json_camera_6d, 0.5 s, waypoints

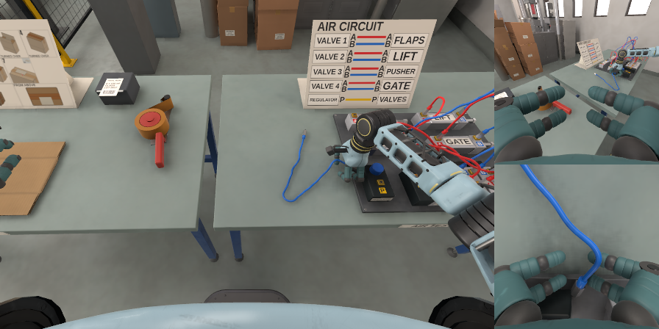R 313 20 761, -3 55 84, -5 -84 54, 25, tips 19 -21 109, 19 21 109, -19 21 109, -19 -22 109. L -400 -42 400, 71 -45 54, 68 61 -40, 26, tips 19 21 109, 19 -21 109, -19 -21 109, -19 21 109. Base. Head 0 57. Camera 1478, 0 -54 -84
{"right": {"position": [0.313, 0.020, 0.761], "rotation": [-0.998, 0.029, -0.053, -0.053, -0.837, 0.544], "gripper": 0.025, "thumb": [0.019, -0.021, 0.109], "index": [0.019, 0.021, 0.109], "middle": [-0.019, 0.021, 0.109], "ring": [-0.019, -0.022, 0.109]}, "left": {"position": [-0.400, -0.042, 0.400], "rotation": [0.149, -0.654, -0.742, 0.684, 0.610, -0.400], "gripper": 0.026, "thumb": [0.019, 0.021, 0.109], "index": [0.019, -0.021, 0.109], "middle": [-0.019, -0.021, 0.109], "ring": [-0.019, 0.021, 0.109]}, "base": [0.000, 0.000, 0.000], "head": [0.000, 0.997]}

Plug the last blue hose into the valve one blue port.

{"right": {"position": [0.313, 0.022, 0.763], "rotation": [-0.998, 0.029, -0.054, -0.053, -0.838, 0.544], "gripper": 0.025, "thumb": [0.019, -0.021, 0.109], "index": [0.019, 0.021, 0.109], "middle": [-0.019, 0.021, 0.109], "ring": [-0.019, -0.022, 0.109]}, "left": {"position": [-0.400, -0.042, 0.400], "rotation": [0.150, -0.654, -0.742, 0.684, 0.610, -0.400], "gripper": 0.027, "thumb": [0.019, 0.022, 0.109], "index": [0.019, -0.022, 0.109], "middle": [-0.019, -0.021, 0.109], "ring": [-0.019, 0.022, 0.109]}, "base": [0.000, 0.000, 0.000], "head": [-0.002, 0.996]}
